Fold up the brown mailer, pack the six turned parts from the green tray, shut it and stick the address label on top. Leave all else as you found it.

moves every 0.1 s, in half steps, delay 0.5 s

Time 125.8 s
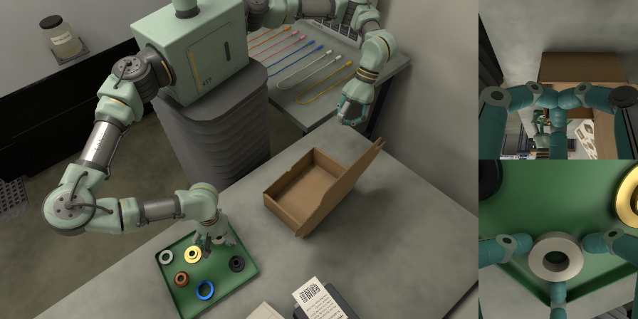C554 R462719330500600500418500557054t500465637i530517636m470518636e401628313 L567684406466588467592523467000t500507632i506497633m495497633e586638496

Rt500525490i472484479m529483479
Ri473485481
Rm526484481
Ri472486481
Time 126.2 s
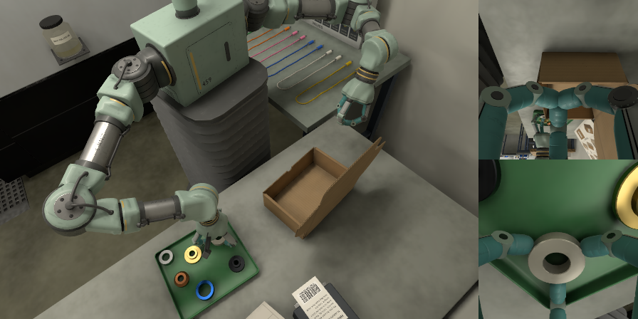C554 R462719330500600500418500557050t500465635i528516633m472516634e401628313 L567684406466588467592523467000t500507632i506497633m495497633e586638496

Rt500524488
hold
hold
R499496502
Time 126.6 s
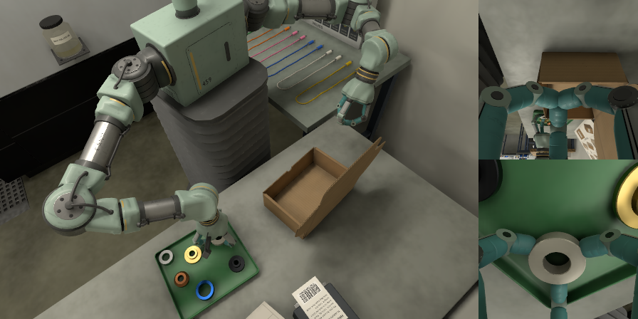C554 R462719330500600500418500557046t500468637i527514632m475516632e401628313 L567684406466588467592523467000t500507632i506497633m495497633e586638496

R499490502
R498478501
R500464500m525483482
R504448501500502500500
R512438505500504500500
R537440512500512500500
R564450518500522500500t500524487i472487482
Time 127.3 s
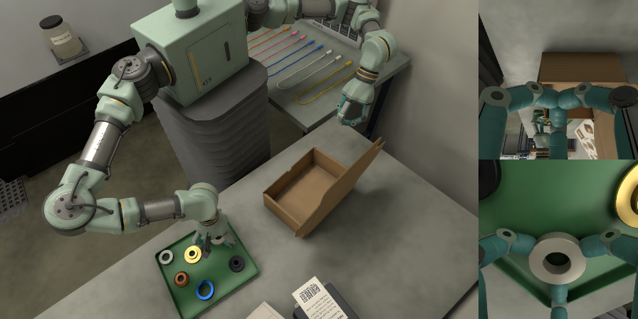C554 R462718330500600500418500557046t500468637i527514632m475516632e401628313 L567684406466588467592523467000t500507632i506497633m495497633e586638496

R590462527501530502500
R605468529501534502500
R610472532500536500500e622498495
R612474531500538500500
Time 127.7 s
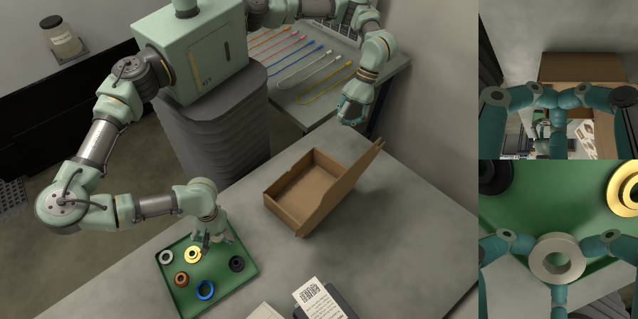C554 R463711330500600500419500558046t500468637i527514632m475516632e400624313 L567684406466588467592523467000t500507632i506497633m495497633e586638496

R610472532499538498500
R610472534500538500500
R610472534499538498500
R612472531499538498500
